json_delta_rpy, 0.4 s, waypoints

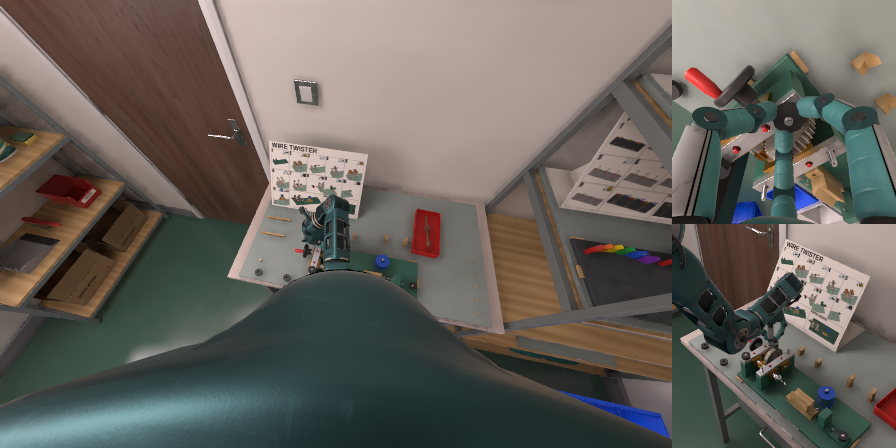R 467 99 119, 0 0 -100, 19 -98 0, 21, tips 0 -16 150, 19 11 152, -16 9 150. Base. Camera 95 6 919, 50 3 -87, 7 -100 0

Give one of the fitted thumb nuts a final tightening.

{"arm": {"position": {"x": 3.2, "y": -2.6, "z": 1.5}, "rotation": {"roll": 0.1, "pitch": -0.3, "yaw": -15.4}, "grip": 0.19, "thumb": {"thumb_x": 0.0, "thumb_y": 30.0, "thumb_z": -20.0}, "index": {"index_x": -42.1, "index_y": -24.4, "index_z": -34.8}, "middle": {"middle_x": 38.1, "middle_y": -22.3, "middle_z": -35.1}}}
